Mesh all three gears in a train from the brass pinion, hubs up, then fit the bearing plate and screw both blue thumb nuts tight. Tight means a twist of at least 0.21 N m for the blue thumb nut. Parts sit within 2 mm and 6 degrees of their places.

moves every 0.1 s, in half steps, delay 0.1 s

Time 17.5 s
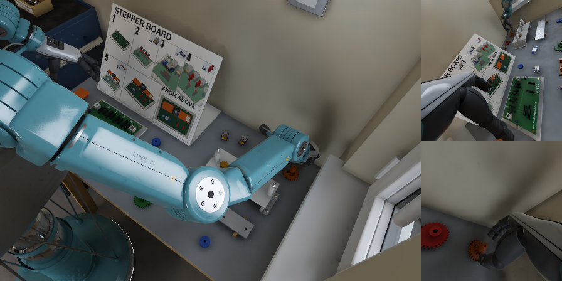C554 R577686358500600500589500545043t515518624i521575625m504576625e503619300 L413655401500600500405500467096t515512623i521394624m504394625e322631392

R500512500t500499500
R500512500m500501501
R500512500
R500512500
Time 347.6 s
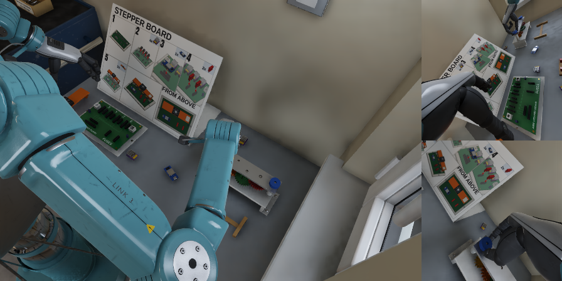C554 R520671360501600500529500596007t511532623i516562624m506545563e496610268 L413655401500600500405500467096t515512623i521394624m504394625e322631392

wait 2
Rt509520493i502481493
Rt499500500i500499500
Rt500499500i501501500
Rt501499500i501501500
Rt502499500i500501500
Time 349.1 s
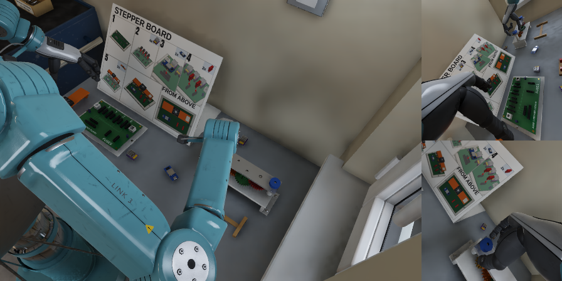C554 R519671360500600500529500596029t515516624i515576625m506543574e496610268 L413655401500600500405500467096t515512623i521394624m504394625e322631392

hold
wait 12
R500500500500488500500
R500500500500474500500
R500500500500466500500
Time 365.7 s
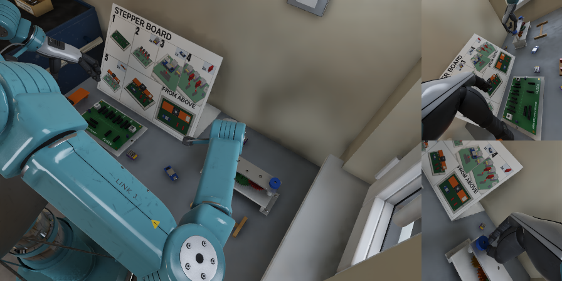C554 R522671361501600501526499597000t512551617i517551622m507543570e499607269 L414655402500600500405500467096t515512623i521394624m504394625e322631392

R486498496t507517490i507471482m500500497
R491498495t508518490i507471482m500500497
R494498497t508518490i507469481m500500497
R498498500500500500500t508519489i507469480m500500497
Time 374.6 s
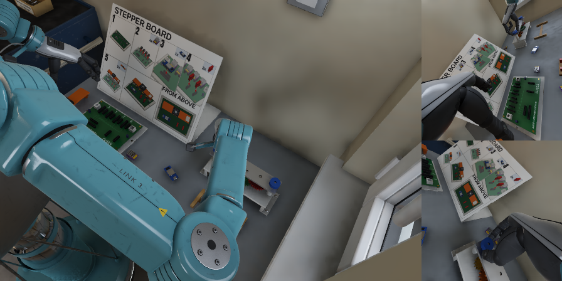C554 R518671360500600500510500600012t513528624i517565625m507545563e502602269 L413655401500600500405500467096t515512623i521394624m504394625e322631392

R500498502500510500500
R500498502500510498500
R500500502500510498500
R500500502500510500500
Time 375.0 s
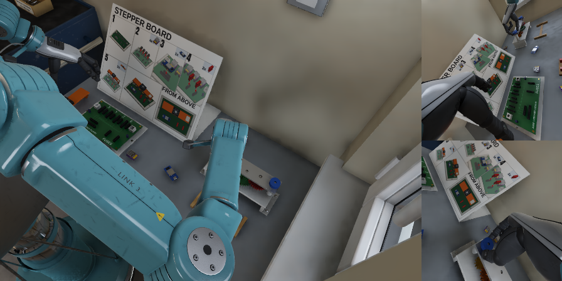C554 R518671360500600500516500599012t513528624i517565625m507545563e501604268 L413655401500600500405500467096t515512623i521394624m504394625e322631392

R500498502500508500500
R499498504500508500500t507516496
R499498504500508500500
R500498502502508500500
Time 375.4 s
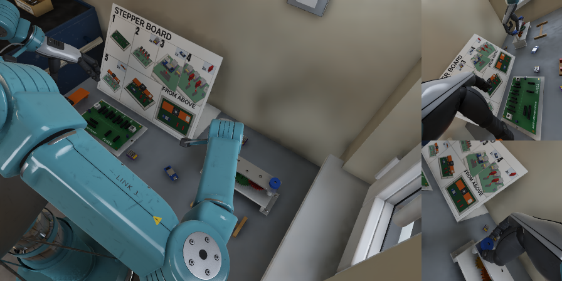C554 R519671360500600499521501598012t513528624i517565624m507545563e500605268 L413655401500600500405500467096t515512623i521394624m504394625e322631392

R500500502502508500500
R500500502500508500500t508517495i500489497
R500498502500508500500
R500498502500508500500
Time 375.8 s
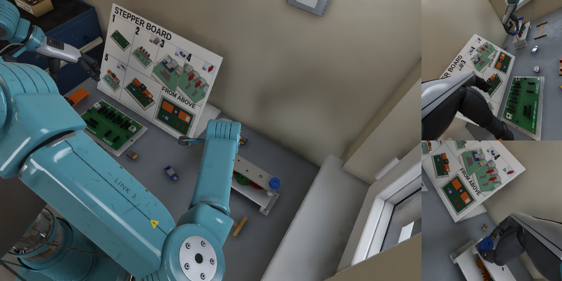C554 R519671360500600500526500597012t513528624i516565624m507545563e499607268 L413655401500600500405500467096t515512623i521394624m504394625e322631392

R500498502500508500500
R500498502500508500500
R500498502502508500500
R500498502502508500500
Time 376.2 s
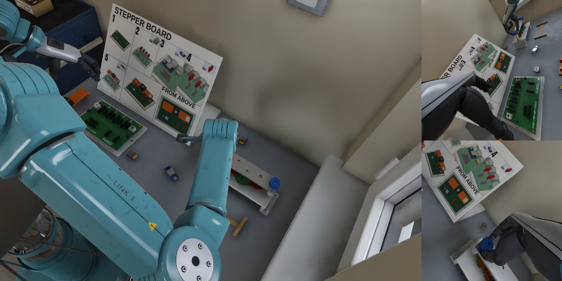C554 R518671360500600499532501595012t514528624i515565624m507545563e497609268 L413655401500600500405500467096t515512623i521394624m504394625e322631392

R500498502500508500500t508516496
R500500502500508498500
R500500502500508498500
R500498502500506500500
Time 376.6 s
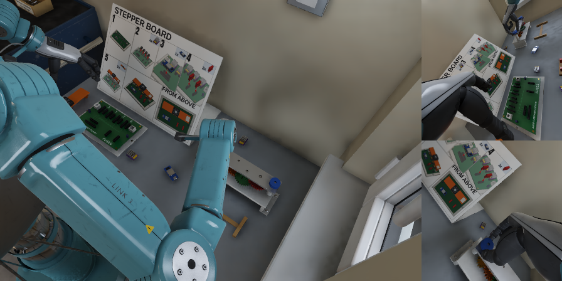C554 R518671360500600500537500593012t514528624i515564624m507545563e496611267 L413655401500600500405500467096t515512623i521394624m504394625e322631392

hold
Rt509516495
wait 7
Rt509519494i502487496
R500500502500504500500t509522493i502484495
R499500504500506500500t509523492i502484494
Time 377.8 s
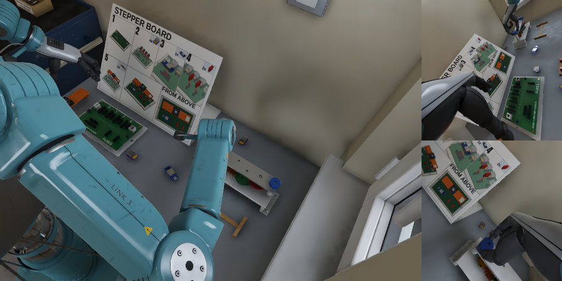C554 R518671360500600500538500592011t515528624i516564625m507545563e495612268 L413655401500600500405500467096t515512623i521394624m504394625e322631392

R499500504500508500500
R500500502500508500500
R500498502502508500500
R500498502502508500500
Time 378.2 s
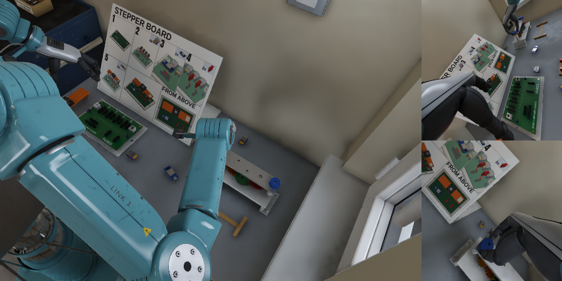C554 R518671360500600499542501591011t514528624i515564624m507545563e494613268 L413655401500600500405500467096t515512623i521394624m504394625e322631392

R500498502500508500500
R500498502500508500500
R500498502500510500500
R500498502500510500500
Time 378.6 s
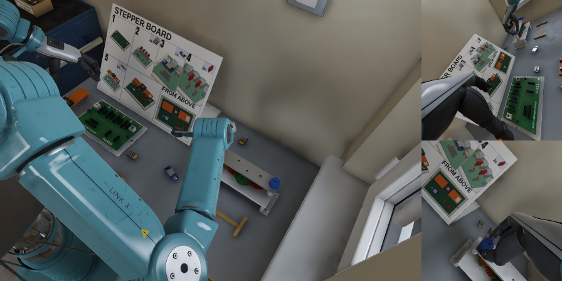C554 R518671360500600499547501588011t514528624i515564624m507545563e493615268 L413655401500600500405500467096t515512623i521394624m504394625e322631392

R502500502500508500500
R502498502500506498500
R500498502500506498500
hold
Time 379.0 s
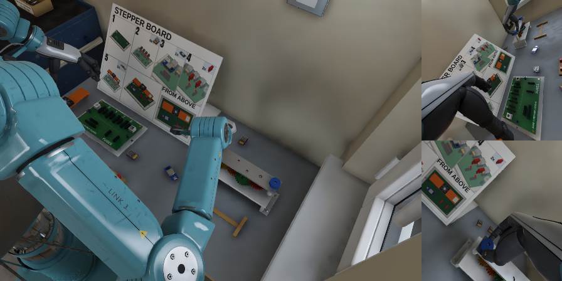C554 R518671360500600499550501586011t513528624i516564624m507545563e492616268 L413655401500600500405500467096t515512623i521394624m504394625e322631392

R502498502502504500500t512523492i502484495
R502498502502504500500
R500498502500504500500
R500498502500504500500
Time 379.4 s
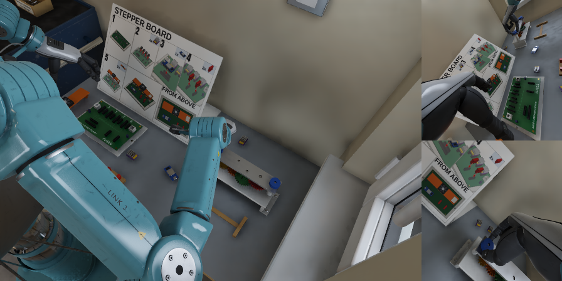C554 R518671360500600500552500586011t513528624i515564624m507545563e492617268 L413655401500600500405500467096t515512623i521394624m504394625e322631392

R502498502500504500500
R502498502500506500500
hold
hold
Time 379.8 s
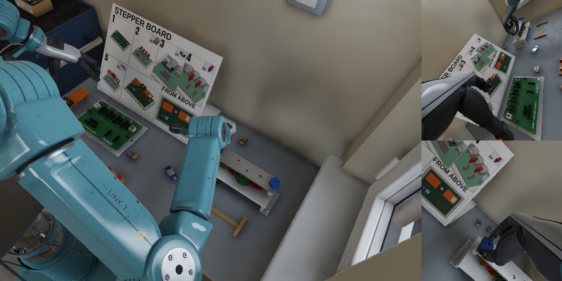C554 R518671360500600499554501584011t513528624i516564624m507545563e491617269 L413655401500600500405500467096t515512623i521394624m504394625e322631392

R500498502502504500500
hold
R500498502500504500500
Rt513523492
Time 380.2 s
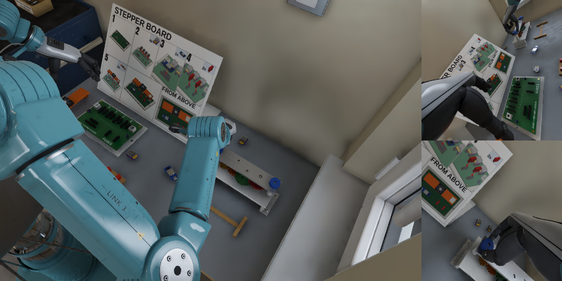C554 R518671360500600500555500584011t513528624i515564624m507545563e491618268 L413655401500600500405500467096t515512623i521394624m504394625e322631392

R502500502500504500500
hold
R500498502500504498500
hold
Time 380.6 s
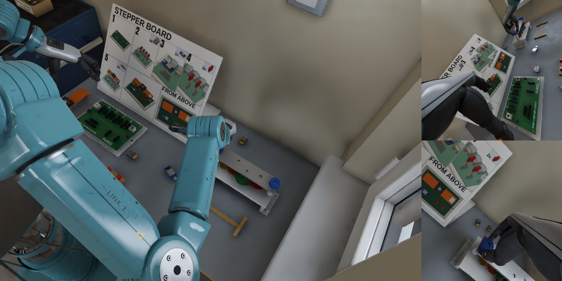C554 R518671360500600500555501583011t513528624i516564624m507545563e491618269 L413655401500600500405500467096t515512623i521394624m504394625e322631392

R502500502
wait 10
Rt508513497i501491498
Rt501501500i500499500
Rt500499500i500501500
Rt501499500i500502500
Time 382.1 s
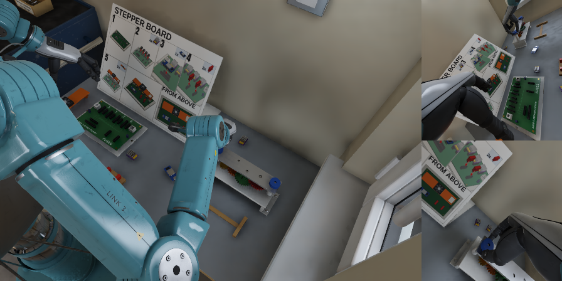C554 R518671360500600500556500583013t512526624i516565625m507545563e491618269 L413655401500600500405500467096t515512623i521394624m504394625e322631392

Rt501499500i500502500
Rt502499500i500503500
Rt502491499i499509500m500499504
Rt503488500i500511501m500499506
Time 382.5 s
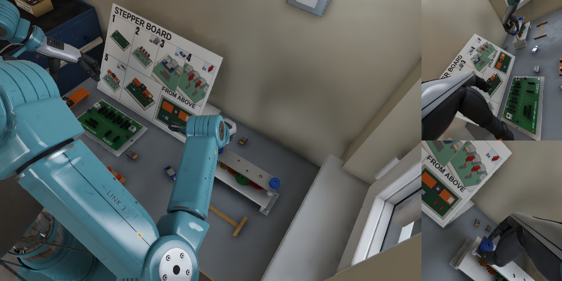C554 R518671360500600500557500582019t513523624i515569625m507544564e491619269 L413655401500600500405500467096t515512623i521394624m504394625e322631392

Rt502491500i500508501m500500506
Rt501497500m499500506
Ri500501500m499500505
Rt500501500m500500504
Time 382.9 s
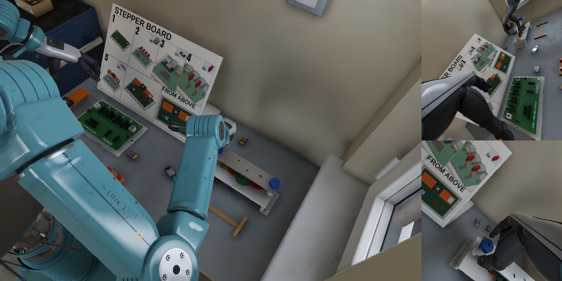C554 R518671360500600500557500582031t515515624i515577626m506544572e491619269 L413655401500600500405500467096t515512623i521394624m504394625e322631392

R500494500t500499501i500503500
R500482500t500499500m500500501
R500470498t500497500i500504500
R498462498t500497500
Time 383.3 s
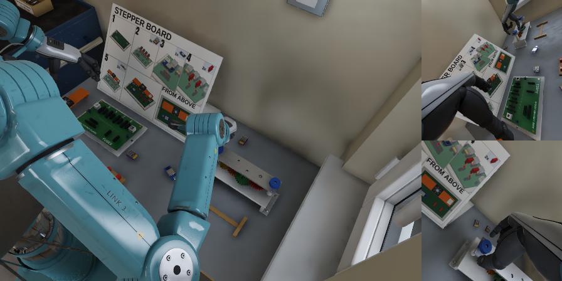C554 R518668360500600500557500582033t515514624i515580626m506544574e491617268 L413655401500600500405500467096t515512623i521394624m504394625e322631392

R495464491t500496500i500504500
R487472476t500494500i500505500
R480482459t500496500
R474490444t500492500i500507500
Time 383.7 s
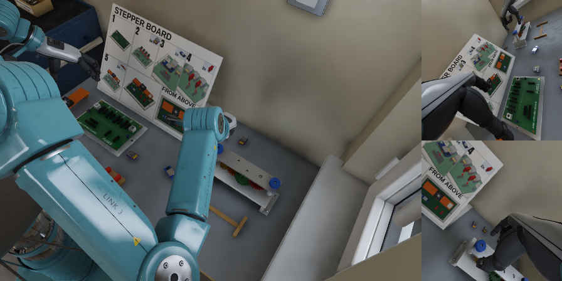C554 R516662355501600500557500582042t515508624i515586626m506544574e489615263 L413655401500600500405500467096t515512623i521394624m504394625e322631392

R473496437t500496500i500504500e454482443
R474500440500502502500t500492500i500507500
R478500444t500496500i500504500
R479500447500502500500t500492500i500508500e435502460
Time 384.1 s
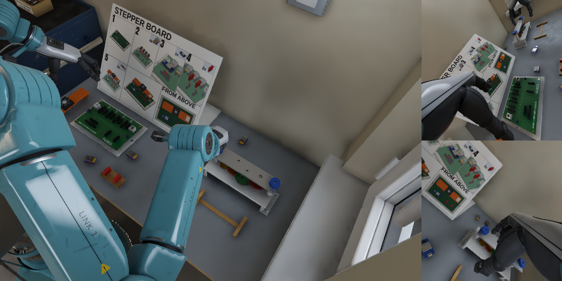C554 R510661343500600500557500582053t515500624i515593626m506544574e479612252 L413655401500600500405500467096t515512623i521394624m504394625e322631392

R479502447500502500500t500496500i500504500e420514468
R479506447t500492499i500507499e413520475
R481508449500502500500t500496500e416520482
R484510453t500493499i500506499e423516487
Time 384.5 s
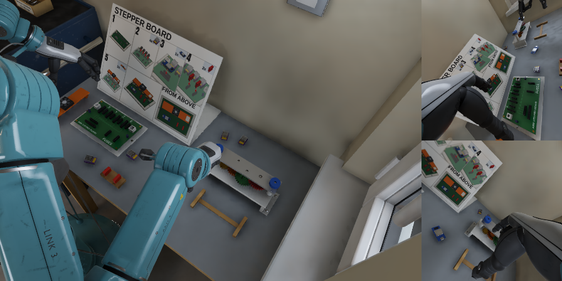C554 R506662331500600500558500581065t515493624i515601625m506544574e461615246 L413655401500600500405500467096t515512623i521394624m504394625e322631392

R487508464500502500500t500498500i500502500e438512493
R490506474t500497499i500503499e456508498
R494506485
hold
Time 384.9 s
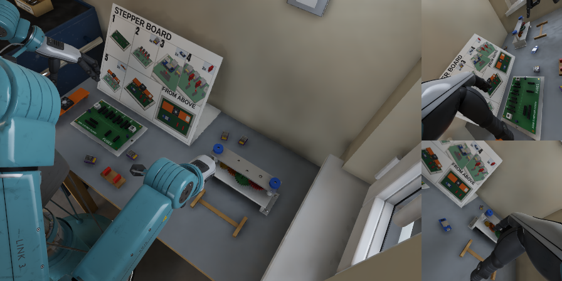C554 R504663326500600501559499581069t515489623i515603625m506544574e452617245 L413655401500600500405500467096t515512623i521394624m504394625e322631392

hold
R500500500
hold
hold
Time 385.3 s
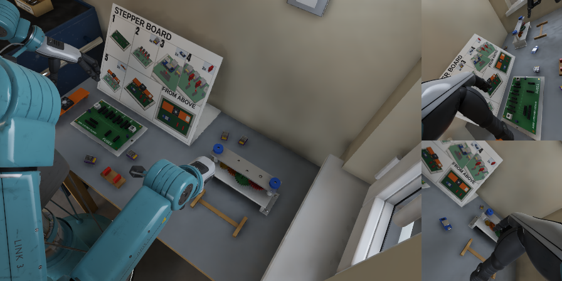C554 R504663325500600501559500581070t515488623i515603625m506544574e451617245 L413655401500600500405500467096t515512623i521394624m504394625e322631392

hold
hold
hold
hold
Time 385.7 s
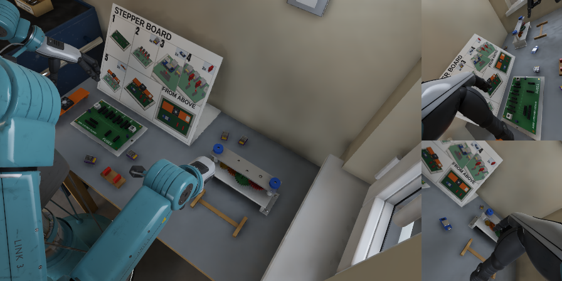C554 R504663325500600500559500581070t515488623i515603625m506544574e451617245 L413655401500600500405500467096t515512623i521394624m504394625e322631392

hold
hold
hold
hold
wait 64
done
